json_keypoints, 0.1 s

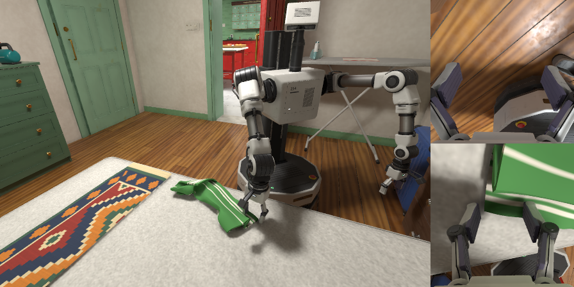R 572 -512 530, -7 -4 -100, -83 -55 8, 57. L 563 249 407, 0 0 -100, 0 -100 0, 96. Camera 1101 -828 1122, -85 29 -45, 33 94 -3
{"right": {"points": [580.8, -507.6, 650.1, 604.0, -490.9, 527.4, 540.5, -533.4, 533.5]}, "left": {"points": [562.9, 248.4, 527.1, 563.0, 190.6, 407.0, 563.0, 306.6, 407.2]}}

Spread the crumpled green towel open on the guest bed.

{"right": {"points": [580.5, -508.3, 644.9, 602.0, -491.9, 522.0, 539.6, -533.6, 528.7]}, "left": {"points": [563.0, 248.3, 527.1, 563.1, 190.5, 407.0, 563.1, 306.5, 407.2]}}
